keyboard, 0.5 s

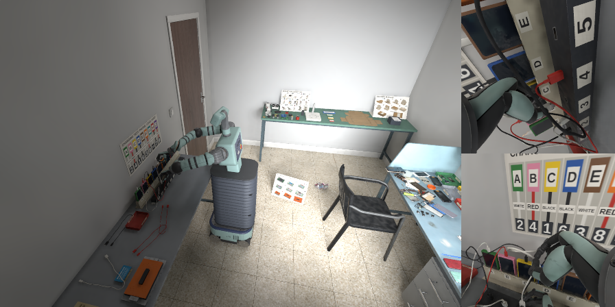R -601 1102 1528, -28 70 -66, -95 -14 27, 0, tips 15 32 90, 17 44 92, 5 37 55. L -609 1280 1500, -28 48 -83, 95 1 -31, 2, tips 13 -31 104, 19 -45 105, 4 -47 105. Base. Camera 2147, -1 55 83, 100 1 0

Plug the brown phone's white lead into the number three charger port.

R> d1 f20 s1 L> f20 s2 x2
